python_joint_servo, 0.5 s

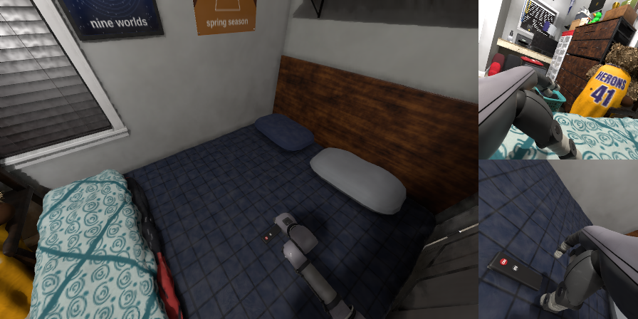R joints -14 16 107 -4 -52 8, 418 -398 541, 6 -26 -96, 100 -2 7, 43, tips 15 7 125, 24 86 125, 5 43 74, -11 40 66, -27 37 60. L joints -48 6 138 103 55 -36, 280 370 679, 88 25 -40, 12 -94 -32, 96, tips 15 12 123, 26 -105 124, 5 -106 125, -16 -106 122, -40 -102 103. Torso joints 231. Base. Head -30 44. Camera 231 -41 1348, 62 -36 -69, -50 -87 0
right.servo_j([-0.248, 0.278, 1.859, -0.075, -0.914, 0.131])
right.gripper.move(0.043)
right.move_thumb(0.015, 0.007, 0.125)
right.move_index(0.024, 0.086, 0.125)
right.move_middle(0.005, 0.043, 0.074)
right.move_ring(-0.011, 0.040, 0.066)
right.move_little(-0.027, 0.037, 0.060)
left.servo_j([-0.837, 0.105, 2.414, 1.797, 0.961, -0.622])
left.gripper.move(0.096)
left.move_thumb(0.015, 0.012, 0.123)
left.move_index(0.026, -0.105, 0.124)
left.move_middle(0.005, -0.106, 0.125)
left.move_ring(-0.016, -0.106, 0.122)
left.move_little(-0.040, -0.102, 0.103)
torso.move(0.231)
base.move(0.000, 0.000, 0.000)
head.move(-0.525, 0.768)

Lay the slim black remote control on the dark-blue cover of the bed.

finish()
